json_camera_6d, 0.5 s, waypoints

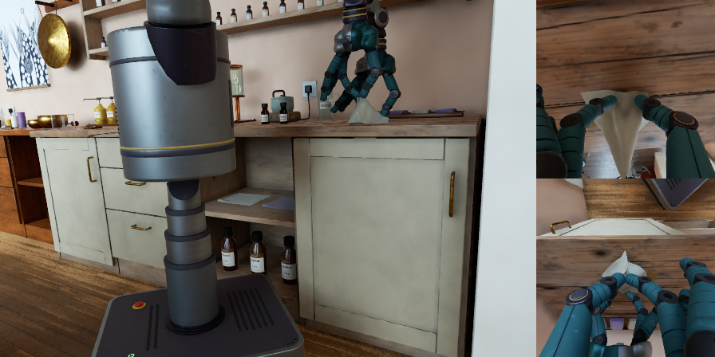R 333 -321 1351, 15 92 35, -86 -5 51, 0, tips 0 -16 233, 37 124 232, 0 10 234, -37 139 227. L 431 -268 1487, 6 98 20, 81 7 -59, 37, tips 0 34 232, 37 -165 206, 0 -32 234, -37 -164 207. Camera 992, -5 -98 -20
{"right": {"position": [0.333, -0.321, 1.351], "rotation": [-0.489, 0.377, -0.786, -0.859, -0.055, 0.508], "gripper": 0.000, "thumb": [0.000, -0.016, 0.233], "index": [0.037, 0.124, 0.232], "middle": [0.000, 0.010, 0.234], "ring": [-0.037, 0.139, 0.227]}, "left": {"position": [0.431, -0.268, 1.487], "rotation": [0.590, -0.193, 0.784, 0.805, 0.068, -0.589], "gripper": 0.037, "thumb": [0.000, 0.034, 0.232], "index": [0.037, -0.165, 0.206], "middle": [0.000, -0.032, 0.234], "ring": [-0.037, -0.164, 0.207]}}

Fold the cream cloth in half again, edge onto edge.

{"right": {"position": [0.333, -0.321, 1.351], "rotation": [-0.489, 0.378, -0.786, -0.860, -0.055, 0.508], "gripper": 0.001, "thumb": [0.000, 0.015, 0.217], "index": [0.037, 0.124, 0.232], "middle": [0.000, -0.033, 0.210], "ring": [-0.037, 0.143, 0.224]}, "left": {"position": [0.431, -0.268, 1.486], "rotation": [0.590, -0.194, 0.784, 0.805, 0.068, -0.589], "gripper": 0.038, "thumb": [0.000, 0.034, 0.231], "index": [0.037, -0.164, 0.206], "middle": [0.000, -0.032, 0.234], "ring": [-0.037, -0.164, 0.207]}}
